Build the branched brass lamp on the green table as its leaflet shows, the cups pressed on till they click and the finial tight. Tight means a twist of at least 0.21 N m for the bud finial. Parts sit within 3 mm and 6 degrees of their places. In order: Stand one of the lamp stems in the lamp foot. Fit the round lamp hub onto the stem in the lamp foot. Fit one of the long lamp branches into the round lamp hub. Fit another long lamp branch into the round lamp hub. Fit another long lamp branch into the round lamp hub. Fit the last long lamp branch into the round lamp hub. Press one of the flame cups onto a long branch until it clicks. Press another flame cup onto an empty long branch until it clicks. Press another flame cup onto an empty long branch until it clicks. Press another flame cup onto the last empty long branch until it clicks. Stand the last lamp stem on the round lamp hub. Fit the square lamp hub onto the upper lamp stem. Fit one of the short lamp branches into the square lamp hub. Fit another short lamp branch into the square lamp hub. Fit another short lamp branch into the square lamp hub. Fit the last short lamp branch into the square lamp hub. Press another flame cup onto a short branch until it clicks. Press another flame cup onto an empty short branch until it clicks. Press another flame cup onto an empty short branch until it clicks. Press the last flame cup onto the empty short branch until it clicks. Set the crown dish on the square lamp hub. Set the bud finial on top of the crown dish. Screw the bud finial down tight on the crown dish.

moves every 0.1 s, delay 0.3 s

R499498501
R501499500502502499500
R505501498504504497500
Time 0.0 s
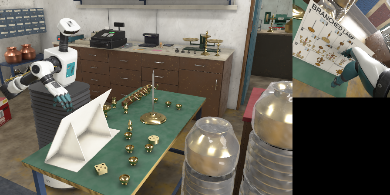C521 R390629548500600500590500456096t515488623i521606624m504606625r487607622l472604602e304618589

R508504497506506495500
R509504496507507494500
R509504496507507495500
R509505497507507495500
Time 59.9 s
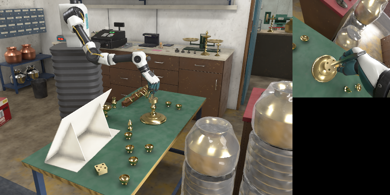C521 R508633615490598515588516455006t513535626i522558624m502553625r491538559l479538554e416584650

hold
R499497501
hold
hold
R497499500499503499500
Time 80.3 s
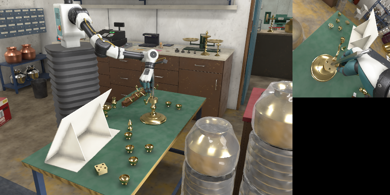C521 R505634622514599510451516414007t514535626i521558624m504555626r491538559l479538554e429569644

R497503501498502500500
R496504501
R496504501
R497504500
R498503501
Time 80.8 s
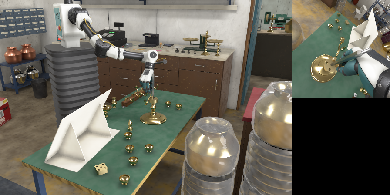C521 R505635622514599508450514415007t514535626i521558624m504555626r491538559l479538554e429571645

R499501501
hold
hold
hold
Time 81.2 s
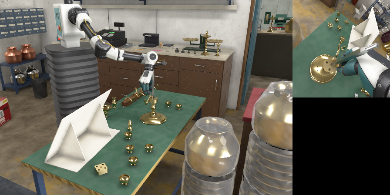C521 R504638622514599508450514415007t514535626i521558624m504555626r491538559l479538554e429572646

R499500501499499500500
R500503501498498500500
R500506501498499499500
R499507501
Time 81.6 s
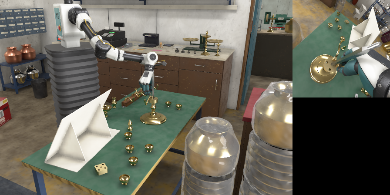C521 R504638622514599508450514415007t514535626i521558624m504555626r491538559l479538554e429572647

R498505501
hold
hold
Rt503490500i500505500m500505500
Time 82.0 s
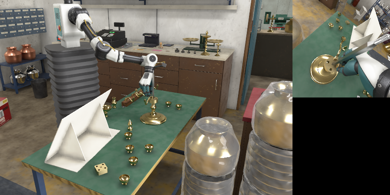C521 R504642622515599506451513414007t514535626i521558624m504555626r491538559l479538554e429575649

Rt506492500i499505500
Rt509493499m501505500
Rt503490499i499505499m500505499
Rt498497499i500503500m500505500
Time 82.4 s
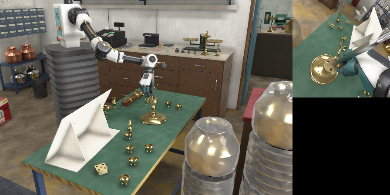C521 R504642622515599506451513414011t515532626i521559623m504556625r491538559l479538554e429575649

Rt495501499i501501501m499503500
Rt496505500i501497501
hold
Ri500498501
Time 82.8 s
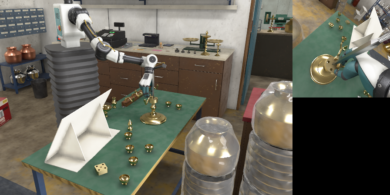C521 R504642622515599506451513414025t518524625i521565624m504563625r491538559l479538554e429576649

Rt500501500i500500501
Ri500501501
hold
R499496501
R498487500
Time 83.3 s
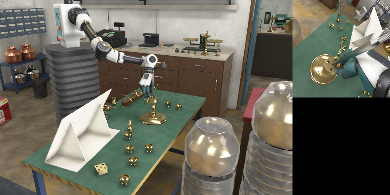C521 R504642622515599506451513414020t516528625i521563625m504563625r491538559l479538554e429576649

R496477500500499500500
R495474505500493500500
R495477513500486500500
R495483525500480500500
R495487536499475500500
